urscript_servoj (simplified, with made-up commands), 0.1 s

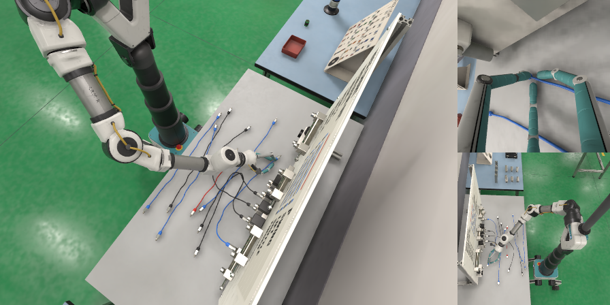R joints 45 24 -93 59 -31 4 -92, 653 54 14, 49 62 -62, -38 -49 -79, 14, tips 0 -13 200, 12 6 199, -12 6 199. Torso joints 527. Base. Camera 709 -396 1038, -22 33 -92, 81 59 2
servoj([0.7812, 0.4180, -1.6304, 1.0240, -0.5364, 0.0684, -1.6047])
rq_move(234)
set_thumb([0.000, -0.013, 0.200])
set_index([0.012, 0.006, 0.199])
set_middle([-0.012, 0.006, 0.199])
set_torso([0.527])
set_base([0.000, 0.000, 0.0000])

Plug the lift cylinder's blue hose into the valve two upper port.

servoj([0.7717, 0.4118, -1.6191, 1.0117, -0.5376, 0.0720, -1.6139])
rq_move(244)
set_thumb([0.000, -0.009, 0.200])
set_index([0.009, 0.005, 0.199])
set_middle([-0.009, 0.005, 0.200])
